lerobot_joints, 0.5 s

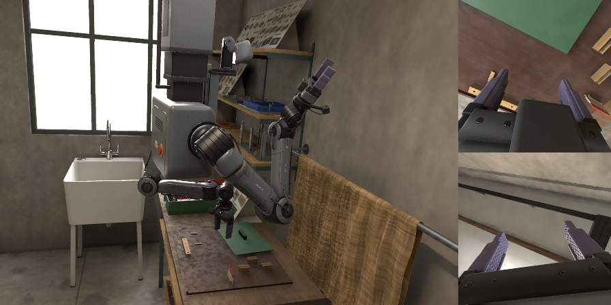R joints 42 7 -21 136 49 -5 -39, 394 -308 925, 26 -46 85, 53 80 27, 94. L joints -23 11 -24 120 2 -95 37, 264 144 120, 0 1 -100, 22 -97 -1, 86. Torso joints 628. Base. Camera -350 -1248 914, 39 89 -25, 92 -38 8
{"right_j1.pos": 41.9, "right_j2.pos": 7.2, "right_j3.pos": -21.3, "right_j4.pos": 135.5, "right_j5.pos": 49.2, "right_j6.pos": -5.3, "right_j7.pos": -39.4, "right_grip.pos": 100, "left_j1.pos": -22.6, "left_j2.pos": 11.2, "left_j3.pos": -23.7, "left_j4.pos": 119.8, "left_j5.pos": 1.6, "left_j6.pos": -94.9, "left_j7.pos": 37.3, "left_grip.pos": 92, "t1.pos": 627.9, "forward.pos": 0.0, "left.pos": 0.0, "turn_left.pos": 0.0}

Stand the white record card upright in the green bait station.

{"right_j1.pos": 41.9, "right_j2.pos": 7.2, "right_j3.pos": -21.3, "right_j4.pos": 135.6, "right_j5.pos": 49.1, "right_j6.pos": -5.4, "right_j7.pos": -39.4, "right_grip.pos": 100, "left_j1.pos": -11.0, "left_j2.pos": 12.0, "left_j3.pos": -47.4, "left_j4.pos": 112.3, "left_j5.pos": -0.9, "left_j6.pos": -96.2, "left_j7.pos": 49.5, "left_grip.pos": 92, "t1.pos": 627.9, "forward.pos": 0.1, "left.pos": 0.0, "turn_left.pos": 0.0}
